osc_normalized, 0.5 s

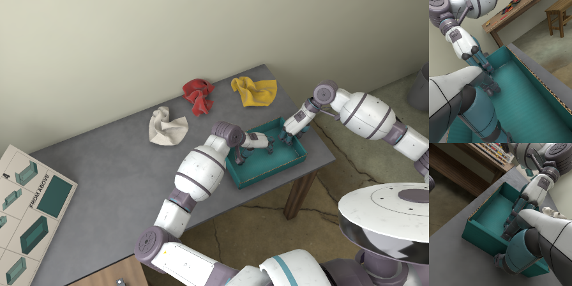R 694 -134 767, 0 1 -100, -15 99 1, 5, tips 22 46 152, 30 71 154, 6 72 153. L 673 36 760, 1 -2 -100, -13 99 -2, 111, tips 21 8 153, 30 -123 155, 6 -124 153. Base. Camera 47 354 2007, 51 -12 -85, -29 -96 -4

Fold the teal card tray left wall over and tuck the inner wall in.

[0.000, 0.000, 0.000, 0.000, 0.000, 0.000, 1.00, 0.000, 0.000, 0.000, 0.000, 0.000, 0.000, 0.000, 0.000, 0.000, 0.000, -0.007, 0.328, 0.000, 0.000, 0.000, -0.84, 0.000, 0.000, 0.000, 0.000, -0.007, 0.000, 0.000, 0.000, 0.000, 0.000, 0.000, 0.000]
